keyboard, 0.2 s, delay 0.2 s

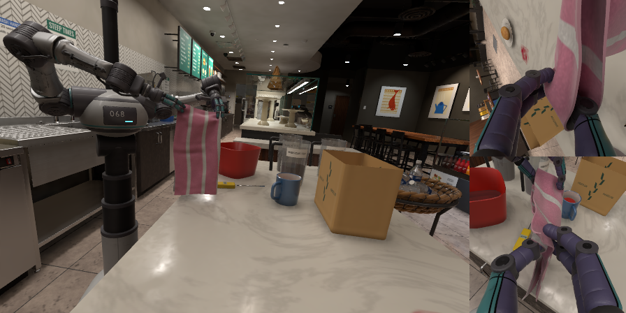R -162 16 671, 86 39 32, 42 -21 -88, 0, tips 0 -5 97, 8 2 97, -8 1 98. L -46 33 702, 26 61 -75, -20 79 58, 0, tips 0 2 98, 8 0 97, -8 -1 97. Camera 1176, 2 22 97, 100 -8 0

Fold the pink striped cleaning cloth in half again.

R> a3 r5 w11 i5 e1 j1 L> a3 r5 w11 i1
